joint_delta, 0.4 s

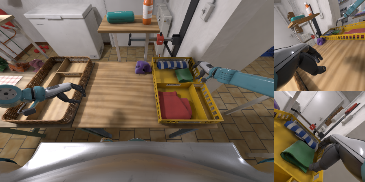R joints 74 66 -98 84 10 -15 82, 597 -424 101, 36 2 -93, 93 5 36, 71, tips 15 4 124, 21 90 126, 4 90 125. L joints 67 96 -91 125 123 -20 -33, 353 295 162, -2 -40 -92, -84 50 -20, 25, tips 15 -27 124, 21 -67 126, 4 -67 126. Torso joints 341. Base. Head 0 57. Camera 127 0 583, 54 0 -84, 0 -100 0

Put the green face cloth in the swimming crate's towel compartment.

R428447563456440464545505t500497500i500501500m500503500 L500500500500500500500499t500499500i500500500m500501500
